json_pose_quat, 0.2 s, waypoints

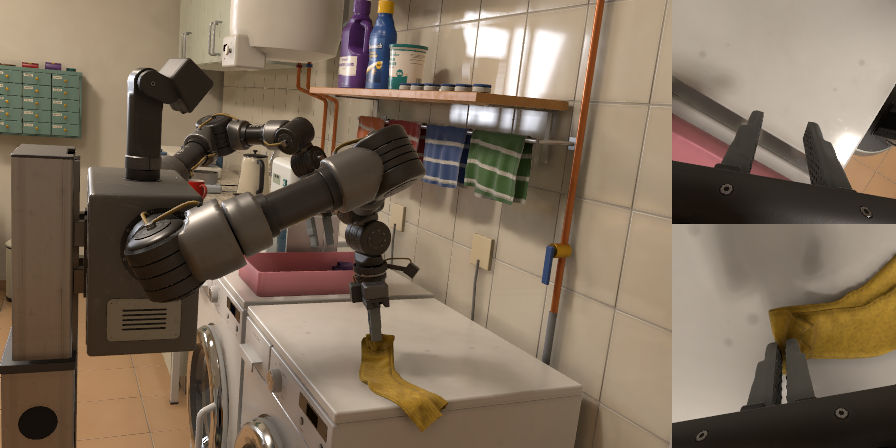R 518 -66 912, 17 -4 -99, -21 -98 0, 6. L 520 300 1025, 13 -35 -93, -93 -36 0, 40. Base. Camera -50 -1242 1375, 36 92 -18, 93 -35 8
{"right": {"position": [0.518, -0.066, 0.912], "rotation": [0.010, 0.991, -0.106, 0.086], "gripper": 0.006}, "left": {"position": [0.520, 0.300, 1.025], "rotation": [0.108, 0.809, -0.556, 0.157], "gripper": 0.040}, "base": [0.000, 0.000, 0.000]}

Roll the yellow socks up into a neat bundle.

{"right": {"position": [0.523, -0.042, 0.912], "rotation": [0.010, 0.990, -0.112, 0.085], "gripper": 0.007}, "left": {"position": [0.520, 0.300, 1.024]}}
